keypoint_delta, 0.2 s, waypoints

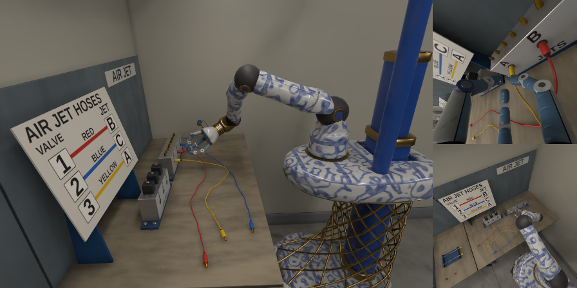R -152 464 1009, -83 38 -40, 34 92 18, 22, tips 0 -19 146, 16 9 145, -16 9 146. Base. Camera 572, -3 41 91, 100 6 0

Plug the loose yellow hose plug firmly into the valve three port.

R494496429543517442545521457t500499501i501500501m499501500 B500500500
